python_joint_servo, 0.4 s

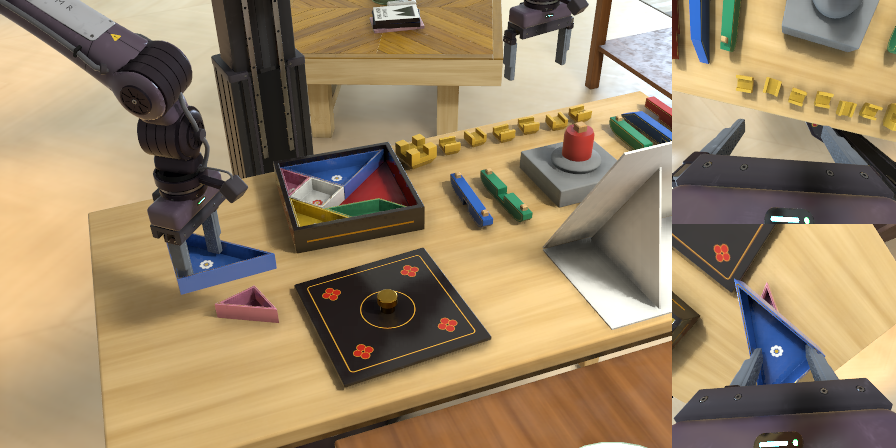R joints 87 59 -119 104 -60 -9 -87, 417 -298 888, 1 0 -100, 63 -78 0, 61. L joints 82 114 -118 123 -58 -16 94, 203 448 904, 0 0 -100, 0 -100 0, 110. Torso joints 831. Base. Camera 1267 -450 1557, -74 32 -60, 44 90 -7
right.servo_j([1.526, 1.034, -2.068, 1.810, -1.045, -0.150, -1.512])
right.gripper.move(0.061)
left.servo_j([1.435, 1.990, -2.061, 2.150, -1.011, -0.272, 1.638])
left.gripper.move(0.110)
torso.move(0.831)
base.move(0.000, 0.000, 0.000)

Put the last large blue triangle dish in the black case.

right.servo_j([1.443, 0.837, -1.983, 1.970, -1.124, -0.273, -0.895])
right.gripper.move(0.065)
left.servo_j([1.435, 1.990, -2.062, 2.149, -1.009, -0.272, 1.637])
